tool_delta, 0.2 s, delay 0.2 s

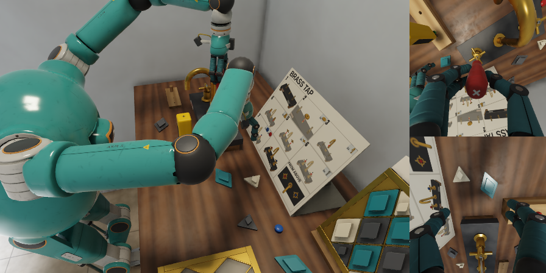R 85 541 610, 0 100 0, -97 0 -22, 104, tips 0 -61 146, 12 60 147, -12 60 147. L 42 414 777, 0 100 0, 34 0 94, 20, tips 0 19 146, 12 -19 146, -12 -17 146. Base. Camera 692, -1 65 76, 100 2 0

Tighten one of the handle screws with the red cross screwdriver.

R500500500t500500500i500500500m500500499 L497499502500500500485t500495499i500506499m500501500 B500500500
